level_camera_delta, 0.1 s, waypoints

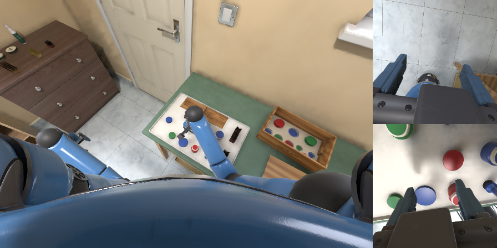R 38 734 313, 2 100 3, 84 0 -55, 69. L -545 699 228, -24 96 17, 57 0 82, 94. Base. Camera 817, 0 89 46, 100 0 0

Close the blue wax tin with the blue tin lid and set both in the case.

R447534479500500501500 L500500500500501500500 B500500500
